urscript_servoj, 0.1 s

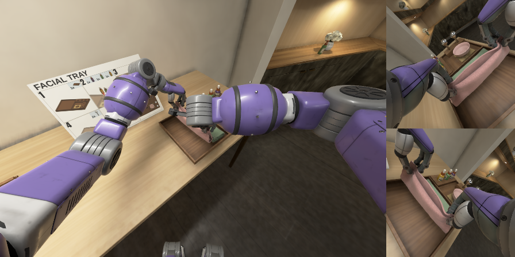R joints 104 23 -96 111 40 -98 111, 494 -29 113, 3 -1 -100, 92 -38 3, 3, tips 12 37 124, 20 54 125, 4 56 126, -13 50 122. L joints 73 14 -21 70 52 -83 -40, 623 96 114, 1 -2 -100, -52 85 -3, 5, tips 18 -37 123, 21 -57 125, 4 -57 124, -13 -52 121. Torso joints 440. Base. Head 3 51. Camera 159 4 518, 63 3 -77, 5 -100 0
servoj([1.8069, 0.3982, -1.6787, 1.9323, 0.7045, -1.7168, 1.9387]) # right
rq_move(246) # right
set_thumb([0.012, 0.037, 0.124]) # right
set_index([0.020, 0.054, 0.125]) # right
set_middle([0.004, 0.056, 0.126]) # right
set_ring([-0.013, 0.050, 0.122]) # right
servoj([1.2776, 0.2426, -0.3661, 1.2194, 0.9122, -1.4464, -0.6918]) # left
rq_move(242) # left
set_thumb([0.018, -0.037, 0.123]) # left
set_index([0.021, -0.057, 0.125]) # left
set_middle([0.004, -0.057, 0.124]) # left
set_ring([-0.013, -0.052, 0.121]) # left
set_torso([0.440])
set_base([0.000, 0.000, 0.0000])
set_head([0.0491, 0.8830])

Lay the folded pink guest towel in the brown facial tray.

servoj([1.7354, 0.3472, -1.7514, 1.8924, 0.5660, -1.7399, 2.0212]) # right
rq_move(255) # right
set_thumb([0.016, 0.048, 0.121]) # right
set_index([0.020, 0.048, 0.123]) # right
set_middle([0.004, 0.052, 0.123]) # right
servoj([1.2011, 0.2434, -0.3313, 1.1782, 0.9613, -1.3375, -0.8139]) # left
rq_move(255) # left
set_thumb([0.016, -0.045, 0.120]) # left
set_index([0.020, -0.051, 0.123]) # left
set_middle([0.004, -0.055, 0.123]) # left
set_base([0.000, 0.000, 0.0001])
